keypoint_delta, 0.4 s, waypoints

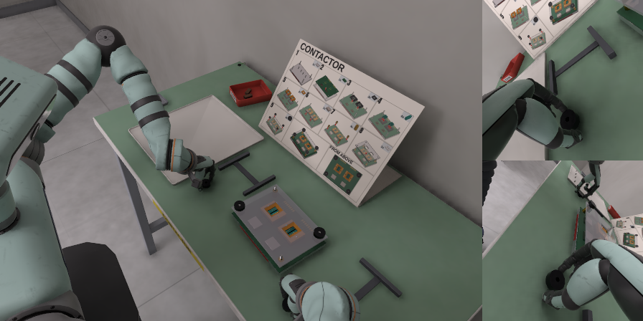R 101 772 348, 0 100 0, -32 0 95, 20, tips 13 16 105, 13 62 106, 5 36 62. L -100 773 696, 0 100 0, -57 0 -82, 20, tips 13 -17 105, 13 -61 106, 6 -37 62. Base. Camera 1647, 0 70 71, 100 0 0

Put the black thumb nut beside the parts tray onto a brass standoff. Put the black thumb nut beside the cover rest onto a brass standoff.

R499501501497499509504499490t500507500i500491500m500500499 L500500500511500516488500484t500494500i500510500m500500500 B500500500
